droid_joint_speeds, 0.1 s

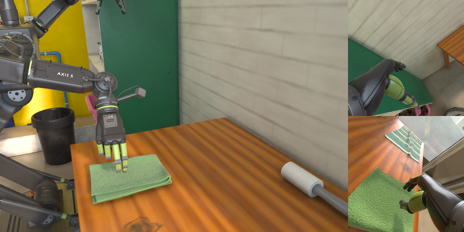R joints 70 99 -87 97 53 -78 102, 299 -674 70, 0 1 -100, -9 -100 -1, 36, tips 16 30 124, 23 80 127, 6 81 124, -10 40 61, -21 40 55. L joints 130 9 -79 82 -88 102 -106, 424 -40 461, 0 0 -100, -100 0 0, 96, tips 15 12 123, 21 -106 124, 4 -106 125, -13 -107 122, -28 -104 102. Torso joints 342. Camera 192 -1369 469, 34 87 -36, 93 -37 -2

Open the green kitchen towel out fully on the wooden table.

[-0.04, 0.26, 0.04, 0.05, 0.04, 0.18, -0.26, 0.42, 0.000, 0.031, -0.001, -0.004, -0.037, 0.000, 0.000, -0.023, 0.000, 0.000, 0.000, 0.000, 0.000, 0.000, 0.000, 0.00, 0.00, 0.00, -0.01, 0.00, 0.00, -0.01, 0.00, 0.000, 0.000, 0.000, 0.000, 0.000, 0.000, 0.000, 0.000, 0.000, 0.000, 0.000, 0.000, 0.000, 0.000, 0.000, -0.003]
